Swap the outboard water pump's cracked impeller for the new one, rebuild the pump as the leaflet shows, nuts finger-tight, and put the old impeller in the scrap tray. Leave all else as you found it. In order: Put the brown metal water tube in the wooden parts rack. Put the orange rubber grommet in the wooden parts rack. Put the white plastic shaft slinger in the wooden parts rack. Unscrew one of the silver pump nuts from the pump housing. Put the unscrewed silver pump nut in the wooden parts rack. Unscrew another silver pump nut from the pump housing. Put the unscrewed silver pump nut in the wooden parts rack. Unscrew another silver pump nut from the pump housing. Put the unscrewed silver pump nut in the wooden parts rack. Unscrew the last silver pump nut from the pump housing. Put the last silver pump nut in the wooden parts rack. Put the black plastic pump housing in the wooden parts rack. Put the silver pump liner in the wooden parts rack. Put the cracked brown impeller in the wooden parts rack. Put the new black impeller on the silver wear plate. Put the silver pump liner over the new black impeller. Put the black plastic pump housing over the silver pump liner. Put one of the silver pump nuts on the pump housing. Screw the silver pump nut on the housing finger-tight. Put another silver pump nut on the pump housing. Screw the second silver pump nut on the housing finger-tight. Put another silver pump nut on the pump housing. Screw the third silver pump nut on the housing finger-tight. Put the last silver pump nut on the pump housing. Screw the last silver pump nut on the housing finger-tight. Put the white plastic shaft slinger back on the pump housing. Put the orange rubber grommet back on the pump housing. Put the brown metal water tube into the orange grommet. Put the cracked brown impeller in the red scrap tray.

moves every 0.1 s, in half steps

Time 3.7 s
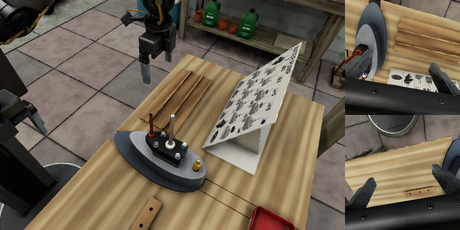C551 R422605307500600500549500587110e415529247 L492604378500600500549500587110e464518431

L500500500500500500486
L524498501498502498500
L564494504498506492473
L594492510496508488500
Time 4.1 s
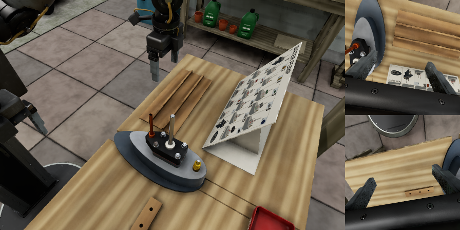C551 R422605307500600500549500587110e415529247 L500603379503600499551500586087e465518430

L600496514496508488474
L598500514494508486500
L598500512496508486486
L598498512496508486500
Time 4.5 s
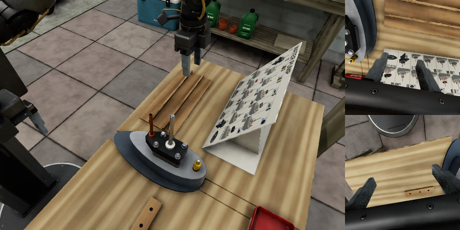C551 R422605307500600500549500587110e415529247 L520603381511599494556498583055e468520427

L598496514496506486486
L598496514496506486500
L600494514494508486486
L604494514494508486500
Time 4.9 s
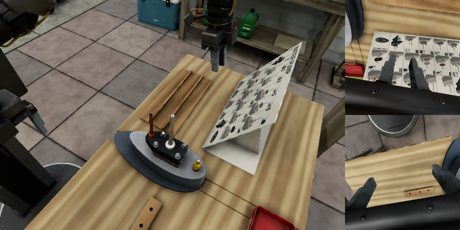C551 R422605307500600500549500587110e415529247 L541602384519598490560497580027e472522421

L604496512496508486486
L604496510496508486500
L602494510496508484486
L600494510496508484500
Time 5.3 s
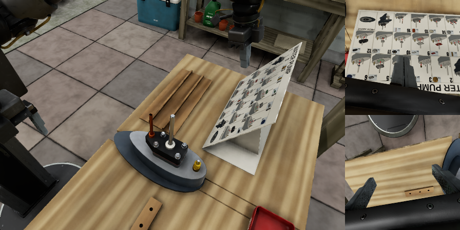C551 R423605307500600500549500587110e415529247 L561601386527595485564494577000e479527412

L600494510494508486500
L578494506496506490500
L540498501
hold
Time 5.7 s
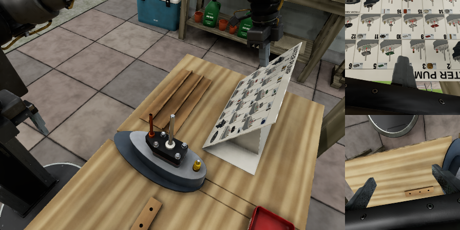C551 R423605307500600500549500587110e415529247 L574601386531594482566492574000e485535401

L498498500500500498500
L498496502
L498504500
L494530498
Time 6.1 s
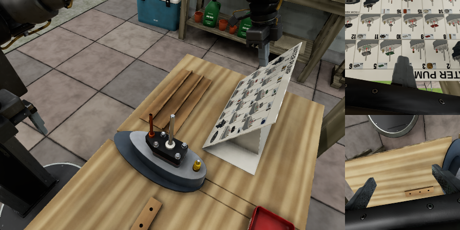C551 R422605307500600500549500587110e415529247 L574601387531593482566492574000e485535402

L488554496
L482564496
L482562494
L482562492
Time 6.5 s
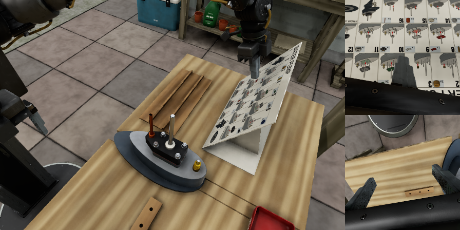C551 R422605308500600500549500587110e415529247 L570614386531593482566492574000e485538408

L486558492
L492536494
L496514496
hold
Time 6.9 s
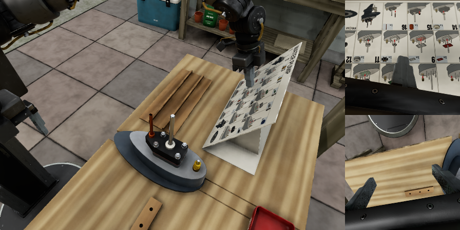C551 R423605307500600500549500587110e415529247 L569621385531593482566492574000e485541410

hold
hold
hold
L488524506
L476546513
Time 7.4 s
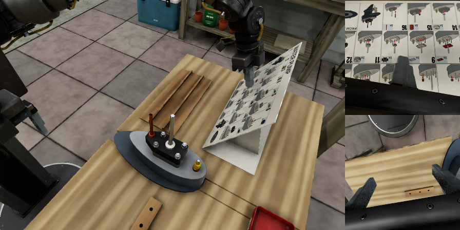C551 R423605307500600500549500587110e415529247 L568622385531593482566492574000e485542411

L470562519
L470562519
L468562517
L468552515
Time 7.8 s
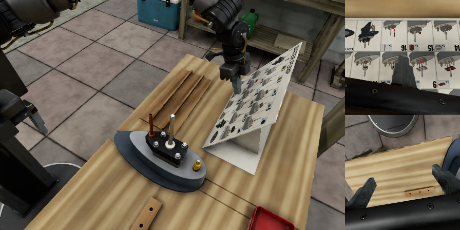C551 R423605308500600500549500587110e415529247 L562635389531593482566492574000e484546419

L478532511
L490512504
hold
hold
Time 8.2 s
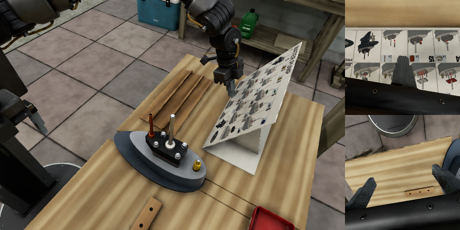C551 R422605307500600500549500587110e415529247 L559639390531593482566492574000e483548422

hold
L482490486496514500514
L463482475494528500524
L451476467492534500500
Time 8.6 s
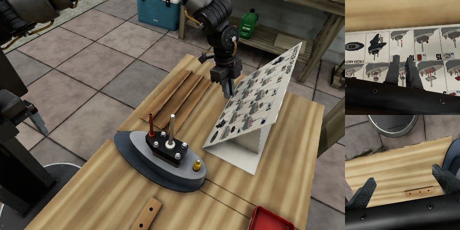C551 R423605307500600500549500587110e415529247 L555637387529593476575494566020e481547425

L449478465494536502523
L449478463494536502500
L449478465492536502512
L445476467492536502500
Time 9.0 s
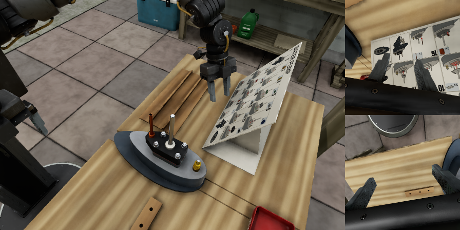C551 R423605307500600500549500587110e415529247 L544632380520591465589497545048e478543430

L443476469492536502511
L445476469494534502500
L449478467494534502509
L453488459494536502500
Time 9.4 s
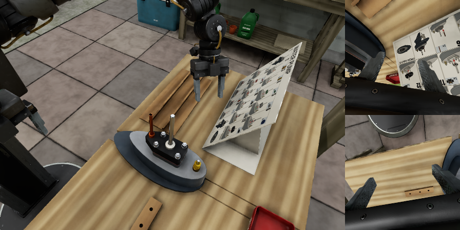C551 R422605307500600500549500587110e415529247 L534628373510590457597500522069e475540433

L459500451494536502508
L463508447494536502500
L465510449494534502508
L463508451494534500500
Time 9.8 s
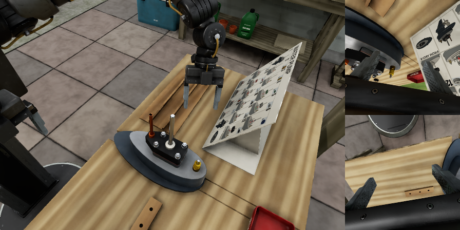C551 R423605307500600500549500587110e415529247 L526629363498588453600501498085e477540429

L461508451494534500509
L461510449494534500500
L461512449496534502508
L463510449496534500500
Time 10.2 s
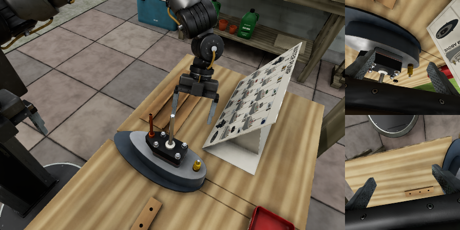C551 R422605307500600500549500587110e415529247 L518631353486587452596501474102e480540423

L461508449494534500508
L461506451494534500500
L463506455494532502500
L475504471496520500500
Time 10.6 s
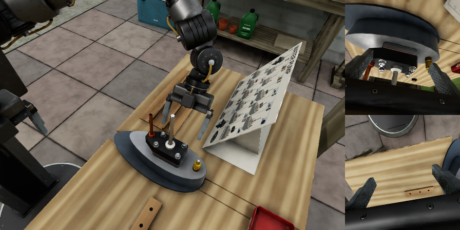C551 R422605307500600500549500587110e415529247 L510633344474585453588500452110e483540415

L490502488498508500500
hold
hold
hold
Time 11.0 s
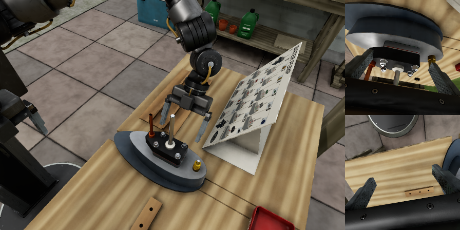C551 R422605308500600500549500587110e415529247 L510633343474585453587500451110e483540414

L505482528508496498500
L507462556514492496500
L508450572516490494500
L504452574516490494500
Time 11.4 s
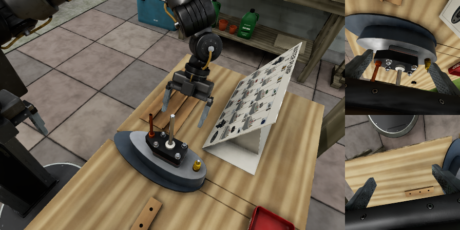C551 R422605307500600500549500587110e415529247 L511626354479589459590501456110e480534418

L506450574516490494500
L508450572516490494500
L508452570516490494500
L506454572518492494500
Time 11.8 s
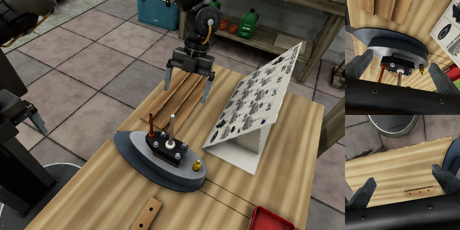C551 R423605307500600500549500587110e415529247 L513616368486594467593500462110e472525425

L504456574518492494500
L504458568516490494500
L501472544
L500488520
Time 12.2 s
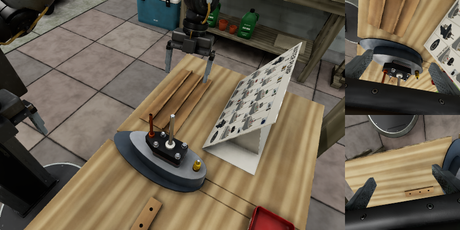C551 R422605307500600500549500587110e415529247 L513609380491596474594500467110e466519429

L500500504502500500500
L502500500502500500500
L500500498
B504500505
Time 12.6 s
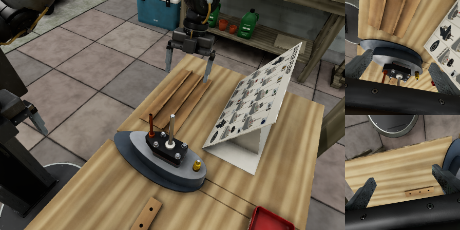C551 R423605307500600500549500587110e415529247 L514609380491596475594500467110e466518428

B514500519
L502500502 B527501537
R508502500 B536502549
B537502549
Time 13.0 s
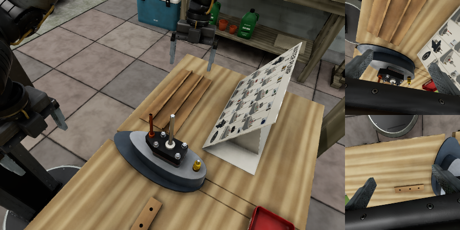C551 R437605311500600500539500592110e433529250 L519609393494597475598500478110e466518435

L504504502 B531501539
B519500524
L490492497
L491492495
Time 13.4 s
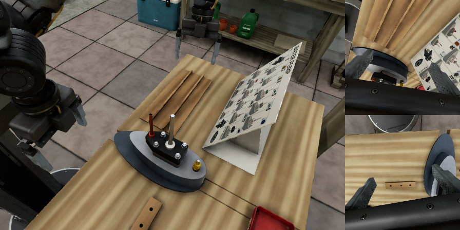C551 R444605313500600500533500594110e448529253 L521610400496596474599500484110e466519440

hold
hold
hold
hold
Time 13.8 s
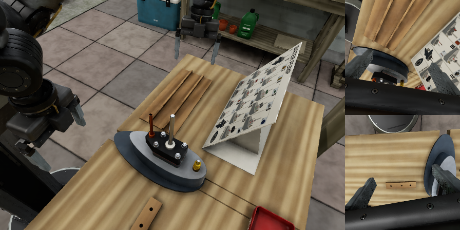C551 R444605313500600500533500594110e447529253 L522610400496596474599500484110e466519439

hold
hold
hold
L501500504500498500500
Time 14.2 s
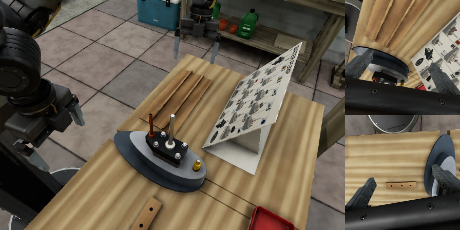C551 R444604313500600500533500594110e447529253 L521609400496596474599500484110e466518439

L500498510500496500500
L497494520500494498500
L494492525498492498500
L493490533498488498500
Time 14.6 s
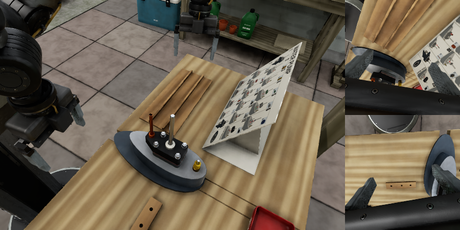C551 R444604313500600500533500594110e447529253 L521608404498596473599499489110e464519442

L492492539498484498500e469500530
L489492545499482496500
L485494548496482497500
L482496552494480497500e457510542
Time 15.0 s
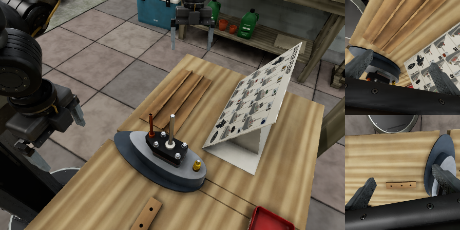C551 R444605313500600500533500594110e447529252 L518607413504596471600497501110e457520450

L480502552494478497500
L476506549492476499500
L473512544492476501500
L472518540490478500500e453534545
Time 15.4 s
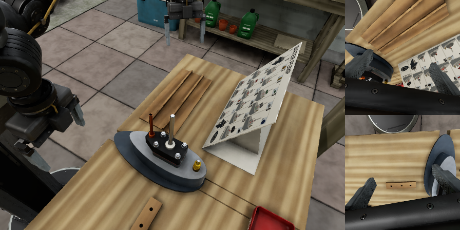C551 R444605313500600500533500594110e447529252 L514608423510594467598496518110e447525460

L471524532488478502500
L470530522486480502500
L470536510485480504500
L472540496485484506500e472566538
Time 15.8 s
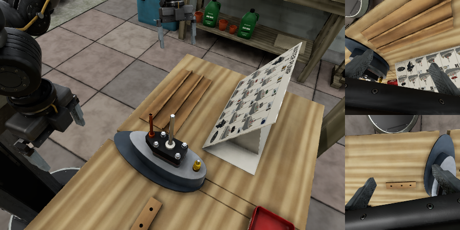C551 R444604313500600500533500594110e447529252 L508615427513590459595501532110e438535469

L476544484483486507500e481574533
L481546469483490505500e488580528
L482546457483492505500e495578521
L486542443483496507500e508578513
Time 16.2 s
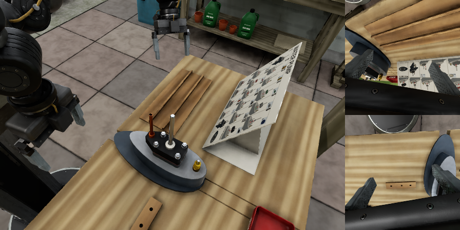C551 R444604313500600500533500594110e447529253 L504624421513585449592509538110e435550475

L488538431485500508500e519576507
L492532422487502506500e527574498
L495524414487506506500
L496520410489508504500
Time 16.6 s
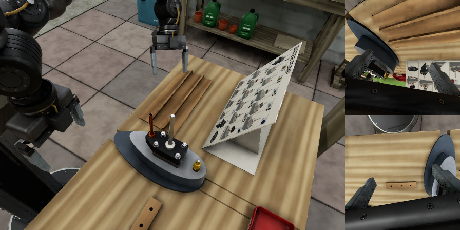C551 R444605313500600500533500594110e447529253 L502630404507580441592517535110e440565475

Re500498502 L496512408491512503500e550550479
L498506409494514501500
L500498407498516500500e561528469
L496496410500516500500
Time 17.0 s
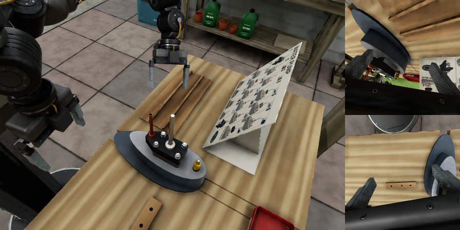C551 R444605313500600500533500594110e447529253 L501632386501578438595519525110e451574470

L498488419502516498500e562506463
L495486426505516497500
L496482433507516495500e557488460
L495482441509516493500
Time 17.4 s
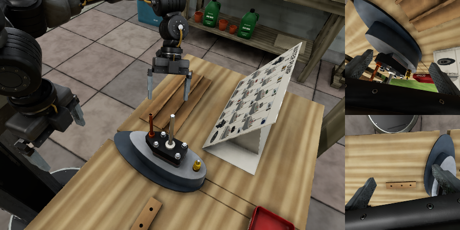C551 R444605313500600500533500594110e447529253 L500629371496581441598516515110e463575462

L498480449509514491500e548474463
L498482457509512491500
L500482464511512492500e537468467
L499484469511510492500
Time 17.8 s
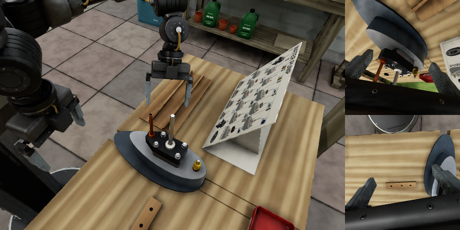C551 R444605313500600500533500594110e447529253 L500625363496585447599509507110e472570454

L500482476511508492500e529464472
L501482480509508491500
L500486486509506491500e517466478
L502490490507504493500
